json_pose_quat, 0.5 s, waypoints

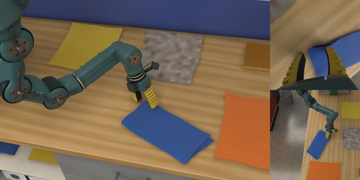R 294 233 22, 20 -7 -98, 88 -44 21, 64. Camera 623 -691 1175, -25 63 -74, 96 26 -10
{"arm": {"position": [0.294, 0.233, 0.022], "rotation": [0.081, 0.845, 0.525, 0.067], "gripper": 0.064}}

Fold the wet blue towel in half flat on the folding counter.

{"arm": {"position": [0.293, 0.233, 0.012]}}
